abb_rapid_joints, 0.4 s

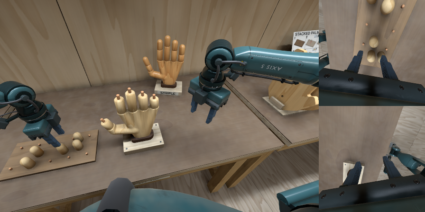R joints 91 59 -89 118 -89 91 -57, 399 -239 202, 0 0 -100, -91 -42 0, 56. L joints 101 49 -120 93 -82 66 130, 489 274 111, 0 -4 -100, 100 -1 0, 46. Torso joints 474. Base. Camera 109 -19 557, 70 -17 -69, -24 -97 0
T_ROB_R: MoveAbsJ [91.1,59.3,-89.4,117.6,-88.6,91.1,-56.7], vmax, fine, tool0;
T_ROB_R: g_MoveTo 55.8;
T_ROB_L: MoveAbsJ [100.8,48.5,-120.3,92.7,-81.5,66.3,129.5], vmax, fine, tool0;
T_ROB_L: g_MoveTo 45.6;
Set_torso [474.3];
Set_base [0.0,0.0,0.0];

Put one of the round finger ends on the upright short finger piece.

T_ROB_L: MoveAbsJ [98.3,48.4,-121.6,90.8,-84.1,64.6,128.7], vmax, fine, tool0;
Set_base [0.1,0.2,0.0];
